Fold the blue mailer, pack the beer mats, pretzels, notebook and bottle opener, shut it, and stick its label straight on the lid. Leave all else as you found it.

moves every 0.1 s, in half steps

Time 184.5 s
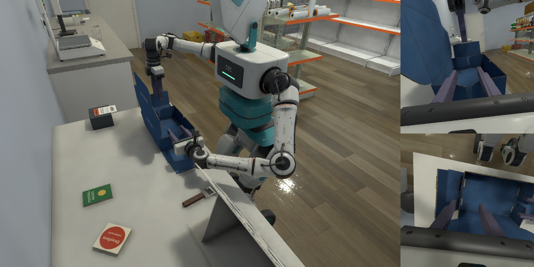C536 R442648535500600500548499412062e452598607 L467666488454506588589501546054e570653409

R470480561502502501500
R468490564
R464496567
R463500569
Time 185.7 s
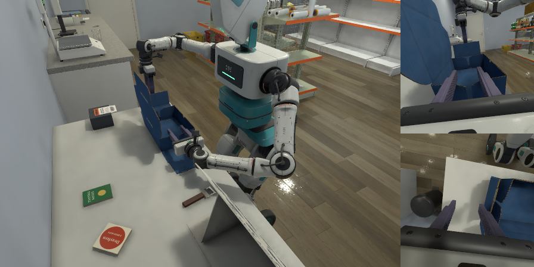C536 R427660566500600501547500412062e466604629 L467666488454506588589500546053e570653409

R500520500
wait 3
L500506500
L500510500499500497500
L500514500
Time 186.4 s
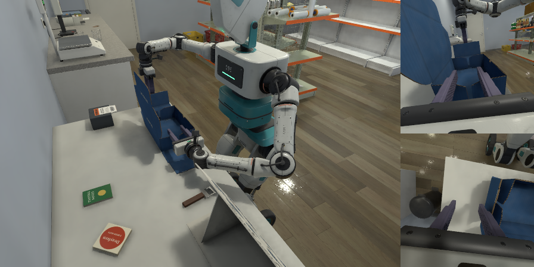C536 R427661566501600501547500412062e466604629 L467666488454507588589500546053e570653409

L500516500
R498502499
hold
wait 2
R501498494 L500518500
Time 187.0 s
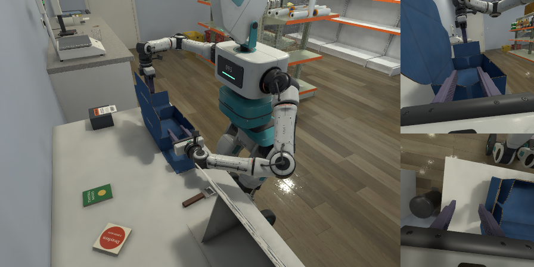C536 R427661566501600501547500412062e466604629 L467666488454506589589500546053e570653409

R505496487
R509494480
R512492477e492490489
R514494474
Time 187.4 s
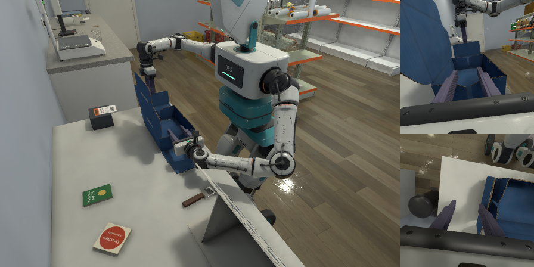C536 R429660562501600501547500412062e465603627 L467666488454506589589500546053e570653409

R513494471
R513494471500500500500
R515494472
R516496470
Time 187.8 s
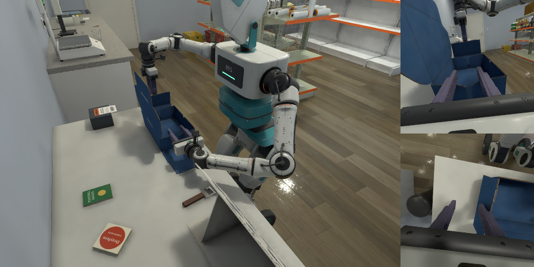C536 R432658556501600501547500412062e462602624 L467666488454506589589500546053e570653409

R516500470
R514502469
R513502471
R513504471
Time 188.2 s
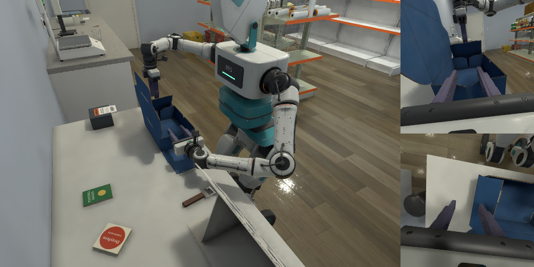C536 R436658549501600501547500412062e459602619 L467666488454506589589500546053e570653409

R512506470
R512508470
R512510470
R512514473
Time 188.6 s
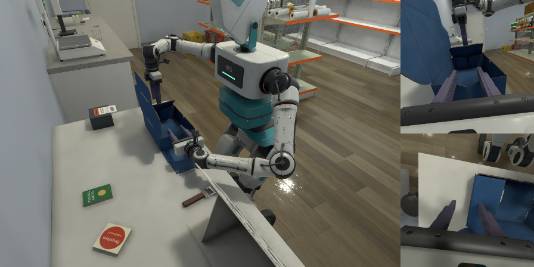C536 R439659543501600501547500412062e456602615 L467666488454506589589500546053e570653409

R512516474
R511520476
R509522480
R509518484
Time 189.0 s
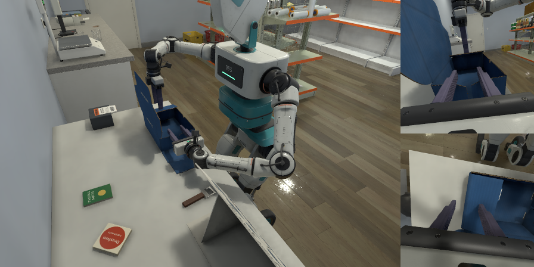C536 R442663538501600501547501412061e454603611 L467666488454506589589500546053e570653409

R507512488
hold
hold
hold
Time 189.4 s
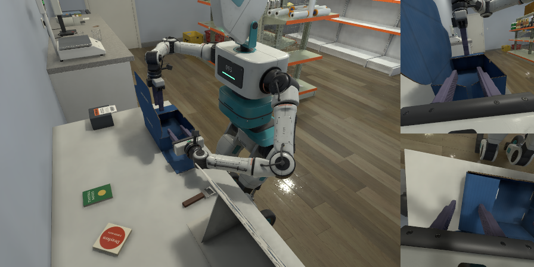C536 R442664537501600501547500412061e453604610 L467666488454506589589500546053e570653409

R501504498
R503506495
R504508493
R504508493
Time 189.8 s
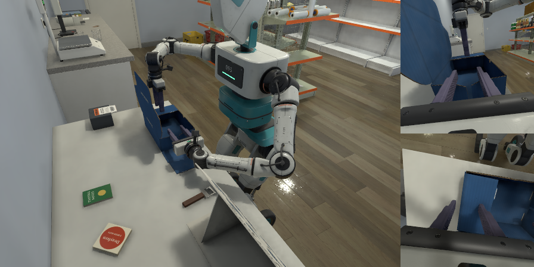C536 R443665536501600501547500412061e453604610 L467666488454506589589500546053e570653409

R503508495
R500510496
R498512495
R497514496e499496497
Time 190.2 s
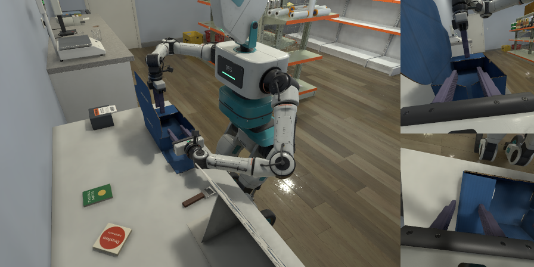C536 R444667535501600501547500412061e453605609 L467666488454506589589500546053e570653409

R496514498
R498514499
R498516499
R498516499
